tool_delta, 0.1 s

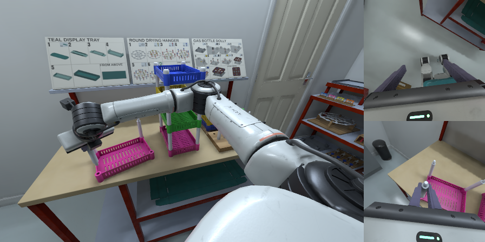R -353 333 389, -54 71 45, 65 0 76, 18. L -238 297 -47, 0 100 0, 63 0 77, 128. Base. Head -51 30. Camera 529, 0 50 87, 100 0 0

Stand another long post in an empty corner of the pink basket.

R482491528501501499482 L500500500500500500500 B500500500
